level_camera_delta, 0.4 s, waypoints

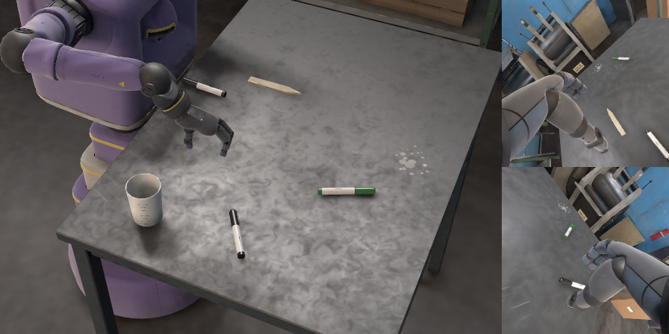R -108 1156 1206, -1 100 -5, 98 0 -18, 63, tips 17 1 106, 26 79 107, 7 79 107. L -46 998 1641, 0 100 0, -91 0 42, 83, tips 17 11 104, 26 -92 107, 7 -92 107. Camera 2354, -1 71 70, 100 1 0

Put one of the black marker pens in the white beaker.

R568577463495483500485t500505500i500492500m500492500 L500500500500500500500
